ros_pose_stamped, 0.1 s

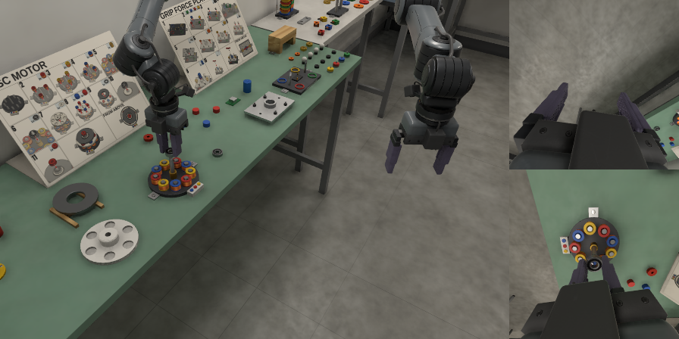R 378 -388 109, 0 0 -100, -39 -92 0, 29. L 570 169 228, 0 0 -100, 0 -100 0, 94. Base. Camera 1244 -185 788, -76 2 -65, 0 100 3
right_pose: {position: {x: 0.3782, y: -0.3879, z: 0.1090}, orientation: {x: -0.980, y: 0.200, z: 0.000, w: 0.001}}
right_gripper: {position: 0.0291}
left_pose: {position: {x: 0.5698, y: 0.1689, z: 0.2278}, orientation: {x: -1.000, y: 0.000, z: 0.000, w: 0.000}}
left_gripper: {position: 0.0940}
base: {forward: 0.0000, left: 0.0000, turn_left: 0.000}

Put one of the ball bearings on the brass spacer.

right_pose: {position: {x: 0.3811, y: -0.3896, z: 0.1075}, orientation: {x: -0.980, y: 0.200, z: 0.000, w: 0.001}}
right_gripper: {position: 0.0251}
left_pose: {position: {x: 0.5696, y: 0.1686, z: 0.2279}, orientation: {x: -1.000, y: 0.000, z: 0.000, w: 0.000}}
base: {forward: -0.0002, left: -0.0001, turn_left: 0.000}
